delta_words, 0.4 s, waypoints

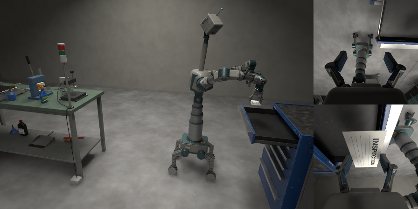R 882 614 1724, 7 96 29, -97 0 24, 75. L 925 541 2008, 0 100 0, -23 0 -97, 96. Base. Camera 776, 0 35 94, 100 -1 0

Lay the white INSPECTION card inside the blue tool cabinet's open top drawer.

R left 1 tipaway 0 close 4 L left 1 tipaway 0 B516494504
